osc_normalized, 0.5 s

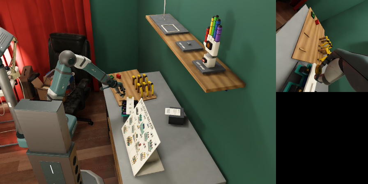R 440 -383 151, -9 -46 -88, 98 -22 1, 13, tips 15 26 124, 15 64 126, 7 44 63. Base. Camera -1068 -619 1258, 81 7 -58, 8 -100 0

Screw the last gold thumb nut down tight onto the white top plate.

[-0.618, -0.294, 0.001, 0.000, 0.010, -0.318, 1.00, 0.000, 0.000, 0.000, 0.000, 0.000, 0.000, 0.000, 0.000, 0.000, 0.000, 0.000, 0.000]
